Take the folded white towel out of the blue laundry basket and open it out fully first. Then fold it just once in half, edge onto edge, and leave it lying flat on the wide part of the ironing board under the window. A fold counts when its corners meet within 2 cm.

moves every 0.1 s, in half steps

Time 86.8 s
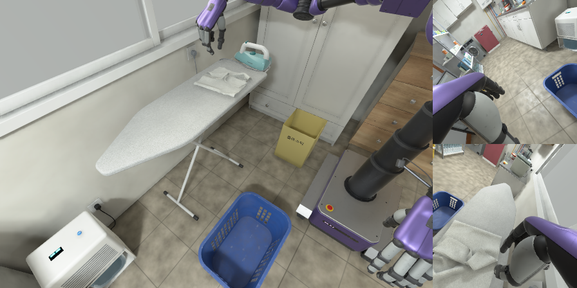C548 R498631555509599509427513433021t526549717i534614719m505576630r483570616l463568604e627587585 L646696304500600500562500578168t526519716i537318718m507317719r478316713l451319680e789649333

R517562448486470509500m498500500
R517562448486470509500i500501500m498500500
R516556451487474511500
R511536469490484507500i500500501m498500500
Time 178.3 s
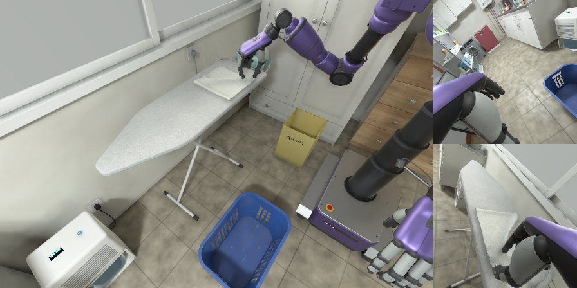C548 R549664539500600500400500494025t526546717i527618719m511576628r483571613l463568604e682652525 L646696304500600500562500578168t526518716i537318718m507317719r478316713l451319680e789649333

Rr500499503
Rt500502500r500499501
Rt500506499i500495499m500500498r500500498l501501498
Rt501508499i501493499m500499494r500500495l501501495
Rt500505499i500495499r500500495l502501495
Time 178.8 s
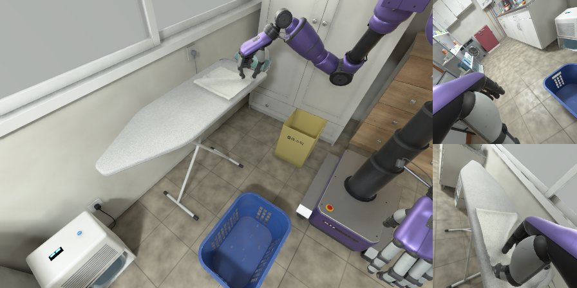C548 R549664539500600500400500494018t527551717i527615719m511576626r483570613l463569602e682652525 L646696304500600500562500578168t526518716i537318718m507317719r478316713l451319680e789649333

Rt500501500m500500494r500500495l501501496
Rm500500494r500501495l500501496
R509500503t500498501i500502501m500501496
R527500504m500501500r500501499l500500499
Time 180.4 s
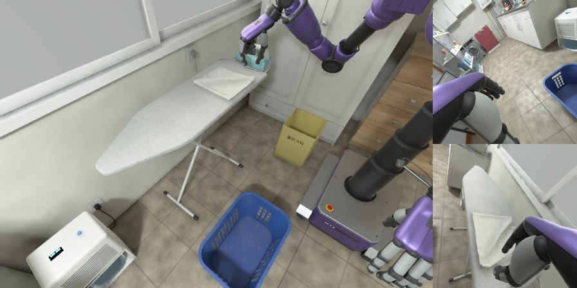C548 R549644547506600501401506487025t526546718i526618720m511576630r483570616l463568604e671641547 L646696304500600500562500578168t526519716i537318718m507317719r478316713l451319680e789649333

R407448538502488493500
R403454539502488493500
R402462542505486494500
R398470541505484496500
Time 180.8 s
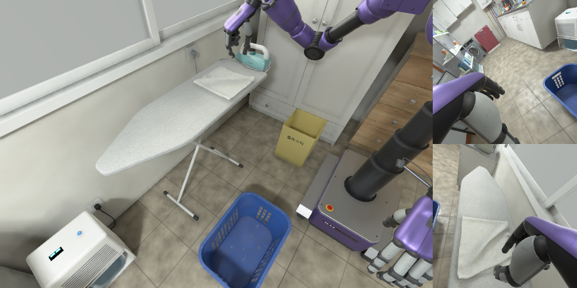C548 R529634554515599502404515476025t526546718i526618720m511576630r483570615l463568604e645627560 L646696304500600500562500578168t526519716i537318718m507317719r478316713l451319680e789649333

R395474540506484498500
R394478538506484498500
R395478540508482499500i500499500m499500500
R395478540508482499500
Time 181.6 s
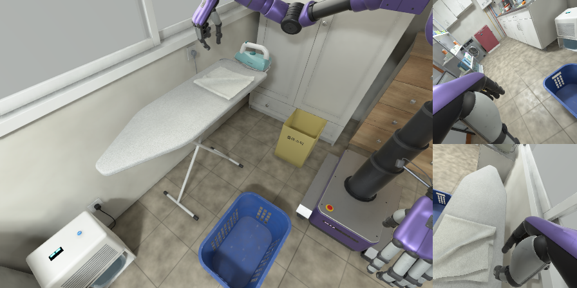C548 R494627567526596509415527456025t526546718i527618720m510576630r483570616l463568604e609595568 L646696304500600500562500578168t526518716i537318718m507317719r478316713l451319680e789649333

hold
R505528496499488511500
R507554487493474511500
R510568486490468509500m499500500
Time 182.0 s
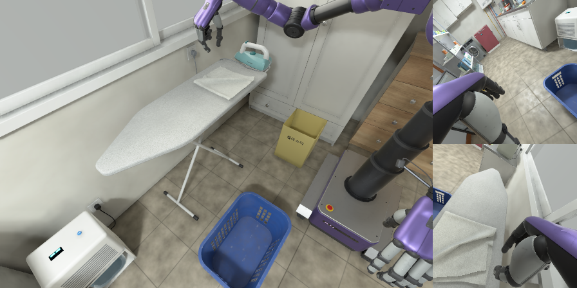C548 R494632566518598511417521448025t526546718i528618720m510576630r483570615l463568604e614601567 L646696304500600500562500578168t526518716i537318718m507317719r478316713l451319680e789649333

R508564487488466510500
R508562487488466510500
R508562487487468511500i501500500m499500500
R509564489487470511500m498500500
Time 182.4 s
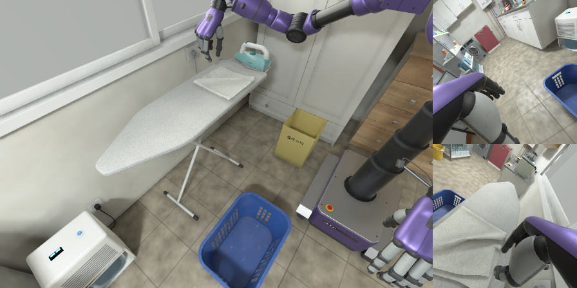C548 R495646562508599507432511428025t526546718i529618720m509576630r483570615l463568604e618607565 L646696304500600500562500578168t526518716i537318718m507317719r478316713l451319680e789649333

R509564489488470510500
R507560489490472509500i501500500m498500500
R506552492492478507500i501500500
R505542496i501500500
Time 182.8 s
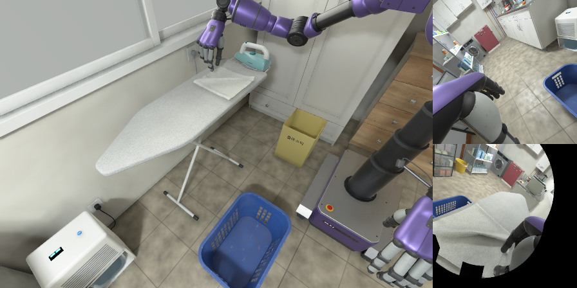C548 R496659559500600501448501414025t526546718i531617720m507576630r483570615l463568604e619610563 L646696304500600500562500578168t526518716i537318718m507317719r478316713l451319680e789649333

R503532501498498501500i501500500m499500500
R503528501m498500500
R503524503
R506516511500504500500i500501500
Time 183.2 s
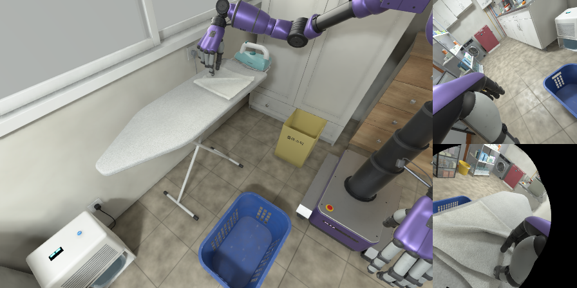C548 R496665559500600500449500414025t526546718i533617720m506576630r483570615l463568604e619612562 L646696304500600500562500578168t526518716i537318718m507317719r478316713l451319680e789649333

R508504518501508502500i499501500
R510500524501510502500i497500500m501500500
R510502524500508500500i496500499m502500500
Ri495499499
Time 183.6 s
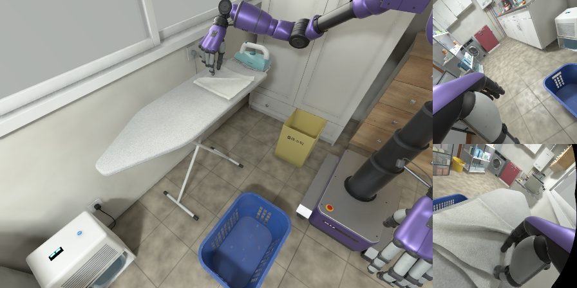C548 R497666563500600500444500417024t526547718i531619720m507576630r483570615l463568604e622613562 L646696304500600500562500578168t526519716i537318718m507317719r478316713l451319680e789649333

R502500506i495499499
Ri495499500m501500501
Rt500499500i495498500
Ri495498500
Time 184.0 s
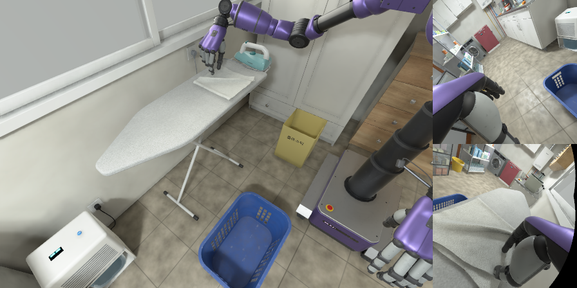C548 R497666564500600500444500417024t526547718i527619720m509575629r483570615l463568604e622613563 L646696304500600500562500578168t526518716i537318718m507317719r478316713l451319680e789649333

Ri495497499m500501501
R504498505500502500500t500498500i496496499m500501501
R504496511500504500500i496496499m501501501
R505496517500506500500i496496499
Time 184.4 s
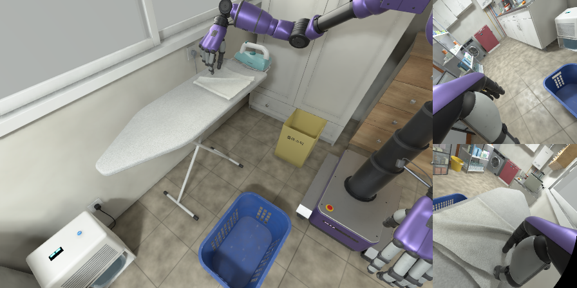C548 R498666565500600500443500418025t526546717i525619720m510575629r483570615l463568604e622613563 L646696304500600500562500578168t526518716i537318718m507317719r478316713l451319680e789649333

R509498520500508500500i497495499
R509500520500508500500t500501500
R508500518500506500500i498498499m500501501
Ri499499499
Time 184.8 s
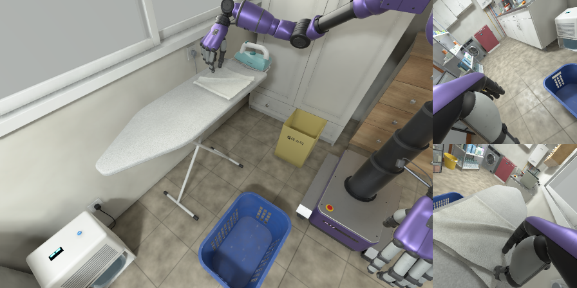C548 R499666569500600500438500421024t526546717i526617719m511575629r483570615l463568604e624614564 L646696304500600500562500578168t526518716i537318718m507317719r478316713l451319680e789649333

R504500505i499500500
Ri500501500
hold
hold
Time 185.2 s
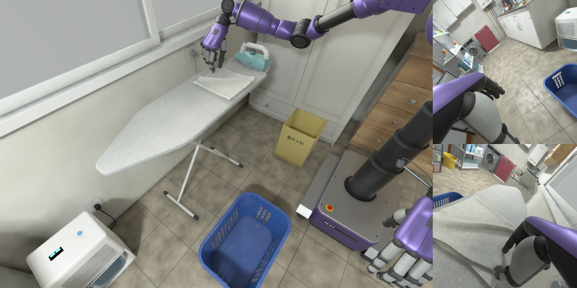C548 R499666569500600500438500421025t526546717i526618719m511576630r483570615l463568604e625614564 L646696304500600500562500578168t526518716i537318718m507317719r478316713l451319680e789649333

R504500507500502500500
R508500512
R513500515500502500500
R514500517500502500500i500499500
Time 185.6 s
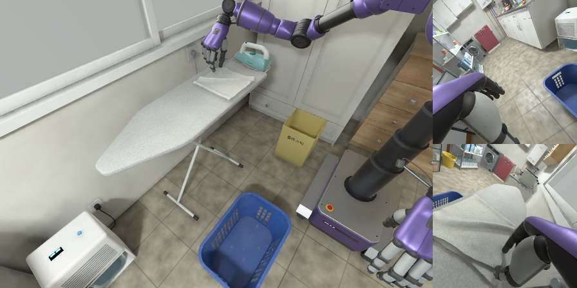C548 R500666571500600500437500422025t526546717i526618719m511576630r483570615l463568604e626614564 L646696304500600500562500578168t526518716i537318718m507317719r478316713l451319680e789649333

R514500517500504500500
R512500517
R512500519500502500500
R512500517500502500500
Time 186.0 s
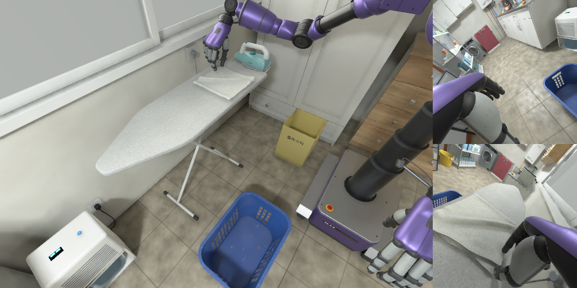C548 R503666575500600500436500423025t526546717i526618719m511576630r483570615l463568604e628615565 L646696304500600500562500578168t526518716i537318718m507317719r478316713l451319680e789649333

R509500510
Ri500498500
hold
hold
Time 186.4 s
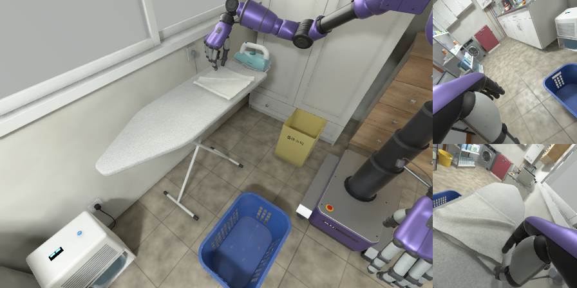C548 R504666576500600500435500424024t526546717i527618719m511576630r483570615l463568604e629615565 L646696304500600500562500578168t526518716i537318718m507317719r478316713l451319680e789649333

R497484497
R492472488
R482474470500498500500
R475490455500496500500i499500500
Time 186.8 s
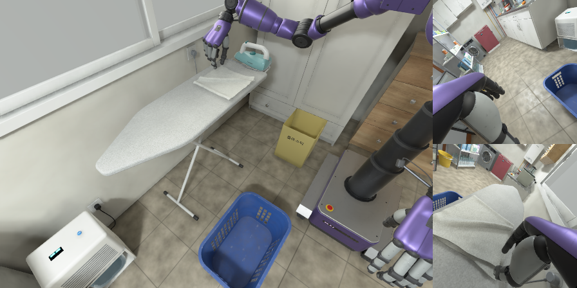C548 R502662572500600500435500424024t526546717i527617719m511576630r483570615l463568604e627614565 L646696304500600500562500578168t526519716i537318718m507317719r478316713l451319680e789649333

R475502455500496500500
R480508464500496500500
R490514480
R498520494i501500500m499500500
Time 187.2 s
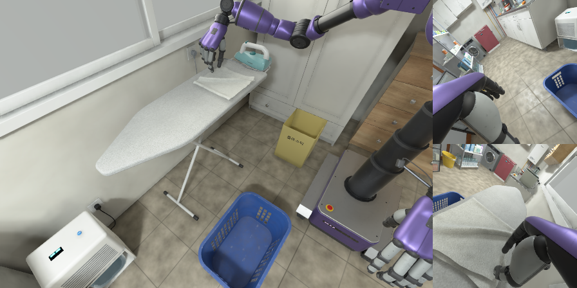C548 R497664565501600501438502422024t526546717i526617720m511576630r483570615l463568604e624614563 L646696304500600500562500578168t526518716i537318718m507317719r478316713l451319680e789649333

R504518507
R509510514497504503500
R510502518
R512500519500504500500i499500500
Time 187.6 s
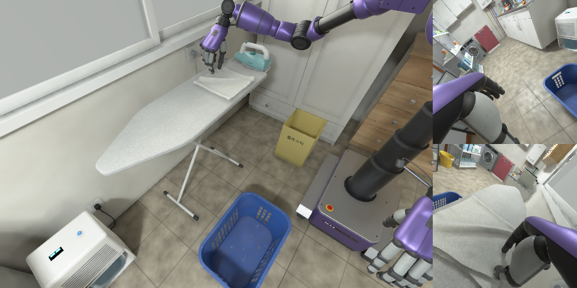C548 R498666566500600500436500423024t527547717i528618720m510576630r483570615l463568604e626615563 L646696304500600500562500578168t526518716i537318718m507317719r478316713l451319680e789649333

R513500521502504499500i498500500
R513502521500504500500
R513500521500504500500i498499499
R512500519
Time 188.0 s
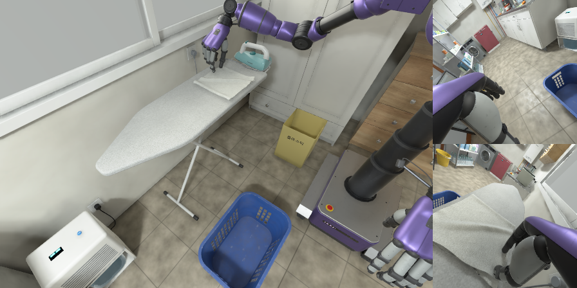C548 R501666570499600500434499425024t527547717i526618720m510576630r483570615l463568604e628616564 L646696304500600500562500578168t526518716i537318718m507317719r478316713l451319680e789649333

R508502512t500499501
Rt499499501
Rt499498501
hold
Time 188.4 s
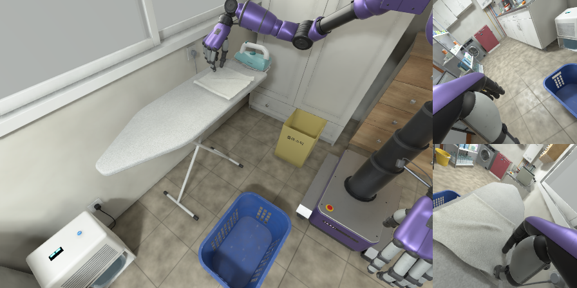C548 R501666572500600500434500425023t526547718i526617719m510576630r483570615l463568604e628616564 L646696304500600500562500578168t526518716i537318718m507317719r478316713l451319680e789649333

R503500503i499500500
R506498506500502500500
R507496508
Rt500498500
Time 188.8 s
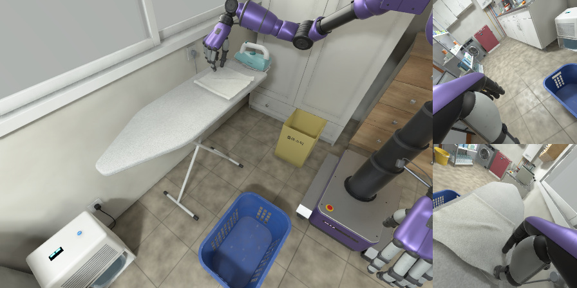C548 R502666572500600500433500426024t526546718i526617719m510576630r483570615l463568604e629616564 L646696304500600500562500578168t526518716i537318718m507317719r478316713l451319680e789649333

hold
Rt500498499i500500501
R504490501t500496499i500503500
R510470497500502500500
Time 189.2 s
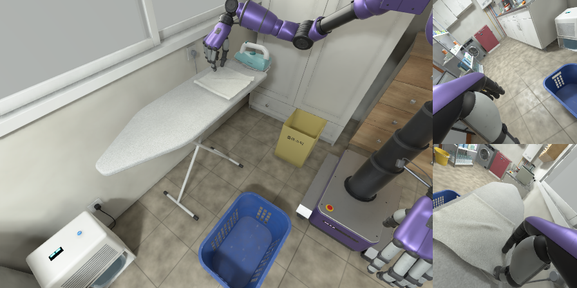C548 R502665573500600500433500426026t526544717i526618720m510576630r483570615l463568604e629616564 L646696304500600500562500578168t526518716i537318718m507317719r478316713l451319680e789649333

R517454488499506503500
R530452476499512503500t501501500
R545460463496520501500
R558468452494526502500
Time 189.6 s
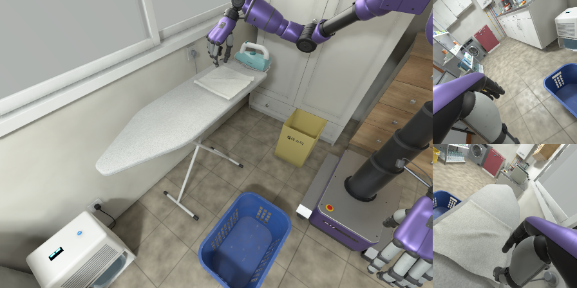C548 R508656568498600500426498433029t526543717i527620719m510576630r483570615l463568604e637621563 L646696304500600500562500578168t526518716i537318718m507317719r478316713l451319680e789649333

R567476445494528502500
R570482442492528502500i500501500
R567490441492526502500i501500500
R564502444492526502500e555554441
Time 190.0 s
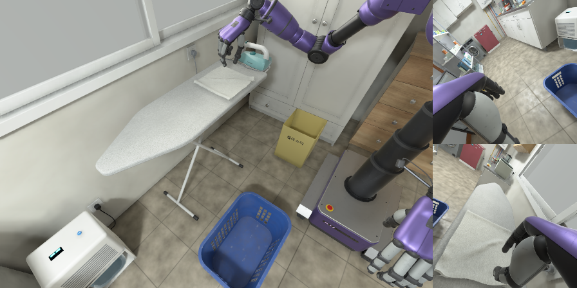C548 R522651556493600499413493451028t527543717i527620719m510576630r483570615l463568604e656635554 L646696304500600500562500578168t526518716i537318718m507317719r478316713l451319680e789649333

R562510445492524501500m499500500e550552434
R562514443492524501500
R560514443494524502500
R560514445496526501500
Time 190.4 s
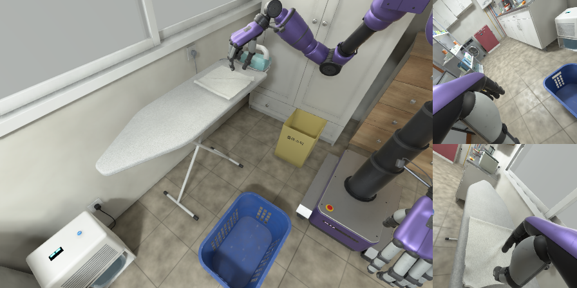C548 R534654544488599498405489471028t527543717i528620719m510576630r483570615l463568604e672646538 L646696304500600500562500578168t526518716i537318718m507317719r478316713l451319680e789649333

R553512454496520499500
R529508474496510499500
Rm499500500
hold
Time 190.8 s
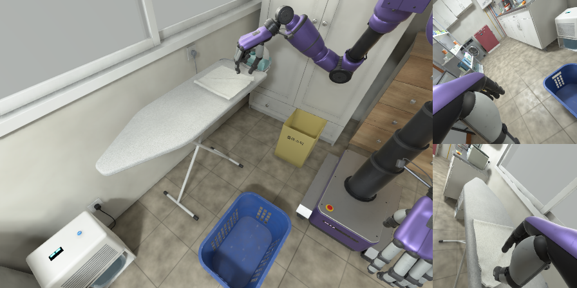C548 R541655538486599499403486482028t527543717i528620719m510576630r483570615l463568604e682650529 L646696304500600500562500578168t526518716i537318718m507317719r478316713l451319680e789649333

Ri500501500m499500500
Ri501500500m499500500
R502500499m498500500
R508516498m499500500
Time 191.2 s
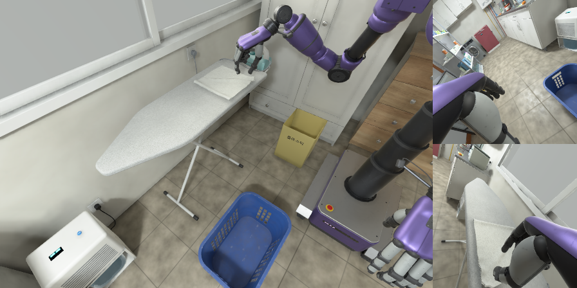C548 R541655538488599498403487481028t527543717i530620719m508576630r483570615l463568604e681650530 L646696304500600500562500578168t526518716i537318718m507317719r478316713l451319680e789649333

R516536497i501500500e511510474
R520540498m499500500e516510470
R517532501i502501500e513508475
R514524504500500500500e507504483
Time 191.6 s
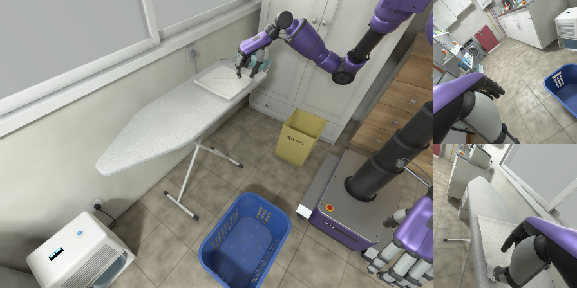C548 R544662537488599498403488481028t527543717i531620719m507576630r483570615l463568604e686651526 L646696304500600500562500578168t526518716i537318718m507317719r478316713l451319680e789649333

R514522506e504504486
R515512508i499500500
R515504508i498500500m501500500
R513500507t499499501
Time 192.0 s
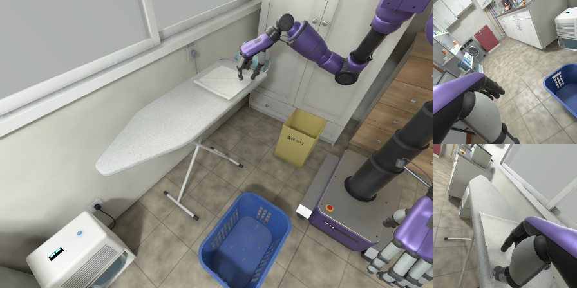C548 R546665538488599498403488481027t527545717i532620719m507576630r483570615l463568604e690651525 L646696304500600500562500578168t526518716i537318718m507317719r478316713l451319680e789649333

Ri498500500m502500500
hold
Ri498499500
Rt499497500
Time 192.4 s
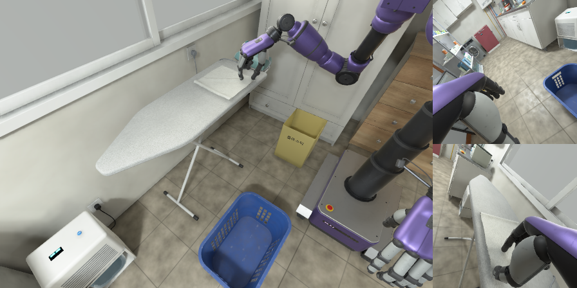C548 R547665538488599498403488481027t527545718i530621719m509576630r483570615l463568604e690651525 L646696304500600500562500578168t526518716i537318718m507317719r478316713l451319680e789649333

R503492501
R501482502i498499500
R494470502m501500500
R487464500t500500501i498499500
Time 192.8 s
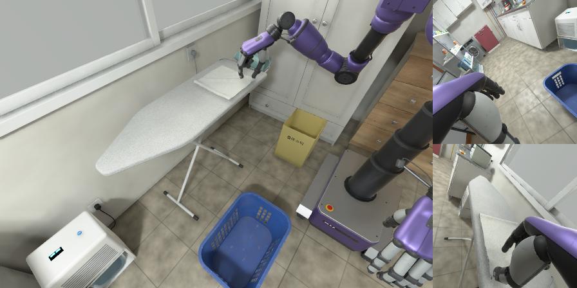C548 R547662538488599498403488481030t526543718i528621720m510576630r483570615l463568604e689651527 L646696304500600500562500578168t526518716i537318718m507317719r478316713l451319680e789649333

R479460498t500501500
R475460500i499499500
R481470500
hold
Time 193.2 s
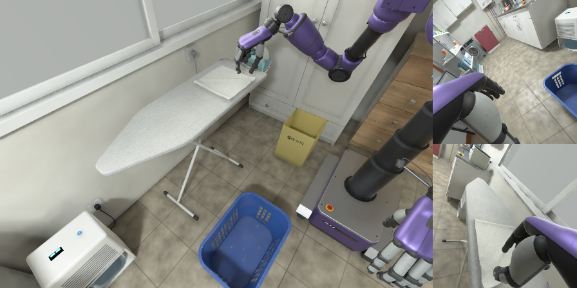C548 R542654538488599498403488481028t526544718i527621720m511576630r483570615l463568604e681649531 L646696304500600500562500578168t526518716i537318718m507317719r478316713l451319680e789649333

hold
hold
R475472514501494496500t500497500i500502500e422496506
R448444527501488491500t500489500i500510500e372476540
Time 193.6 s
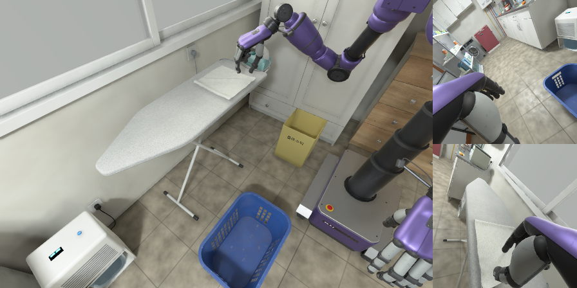C548 R540652539489599498403489479029t526543718i527621720m511576630r483570616l463568604e677649531 L647696304500600500562500578168t526519716i537318718m507317719r478316713l451319680e789649333

R431428534502484487500t500481500i500518500e352452576
R430432539505484484500i499516500e359436585
R430434539506486486500
R426440538507486487500
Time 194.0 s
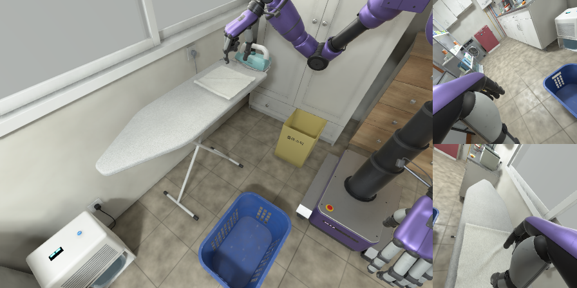C548 R526638546500600499406500467057t526525718i526639720m511576630r483570616l463568604e649637548 L646696304500600500562500578168t526519716i537318718m507317719r478316713l451319680e789649333

R419452542507484489500
R415460548510484491500
R415464548510484491500
R412464547510484493500
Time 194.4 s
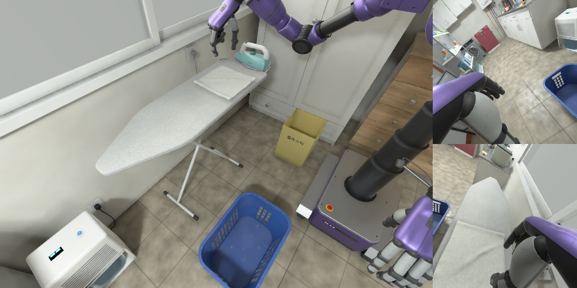C548 R509630555513599504412513455057t526524718i526640720m511576630r483570616l463568604e626617561 L646696304500600500562500578168t526519716i537318718m507317719r478316713l451319680e789649333

R412466547511484494500
R416468547511486494500
R447478531509492501500
R481490514
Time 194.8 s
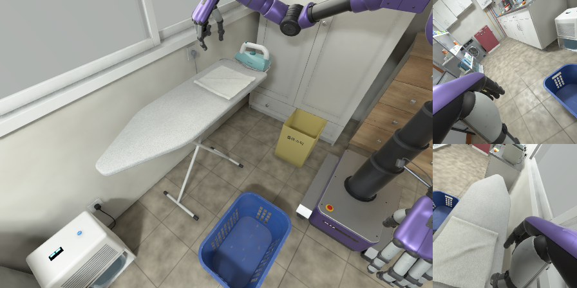C548 R493623564522597509420524445057t526524718i526640720m511576630r483570615l463568604e606595565 L646696304500600500562500578168t526518716i537318718m507317719r478316713l451319680e789649333

hold
R505502503503502510500
hold
hold
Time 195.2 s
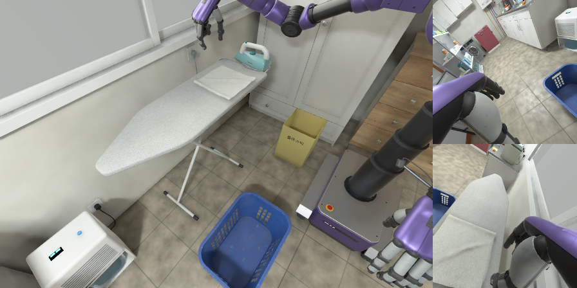C548 R493623564518598511418521446057t526524718i526640720m511576630r483570616l463568604e609598565 L646696304500600500562500578168t526518716i537318718m507317719r478316713l451319680e789649333

R501498502
hold
hold
R501498502
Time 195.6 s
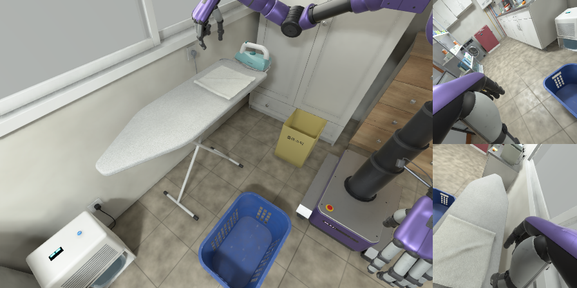C548 R493623564517598512418521446057t526524718i526640720m511576630r483570616l463568604e609598565 L646696304500600500562500578168t526518716i537318718m507317719r478316713l451319680e789649333

hold
hold
hold
hold
hold
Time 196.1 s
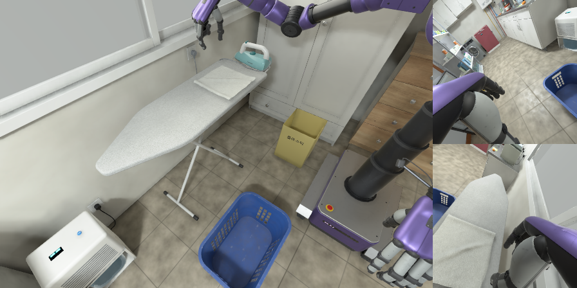C548 R492623564517598512418521446057t526524718i526640720m511576630r483570616l463568604e609598565 L646696304500600500562500578168t526518716i537318718m507317719r478316713l451319680e789649333

hold
hold
hold
R501498502
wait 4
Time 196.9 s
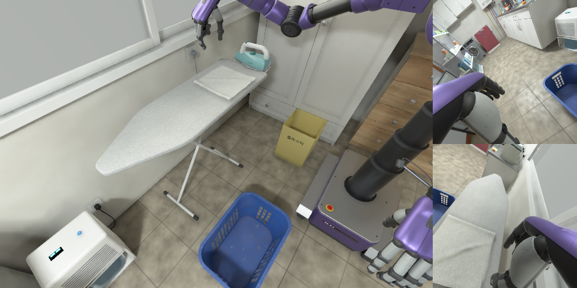C548 R492623564517598512418521446057t526524718i526640720m511576630r483570616l463568604e608598565 L646696304500600500562500578168t526518716i537318718m507317719r478316713l451319680e789649333

hold
hold
hold
hold
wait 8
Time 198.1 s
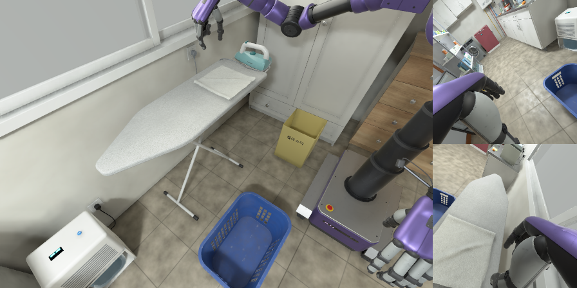C548 R492623564517598512418521446057t526524718i526640720m511576630r483570616l463568604e608598565 L646696304500600500562500578168t526518716i537318718m507317719r478316713l451319680e789649333

hold
hold
hold
hold
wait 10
